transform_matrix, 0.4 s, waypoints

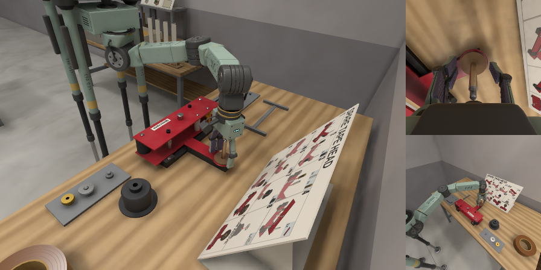R 856 -25 48, 0 0 -100, 97 -26 0, 69. Base. Camera 1178 -443 522, -56 56 -61, 68 73 5
matrix: 0.257 0.967 -0.001 0.856 0.967 -0.257 -0.003 -0.025 -0.003 -0.001 -1.000 0.048; gripper: 0.069
base: 0.000 0.000 0.000

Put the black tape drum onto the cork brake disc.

matrix: 0.257 0.966 0.000 0.857 0.966 -0.257 0.003 -0.024 0.003 0.000 -1.000 0.052; gripper: 0.094
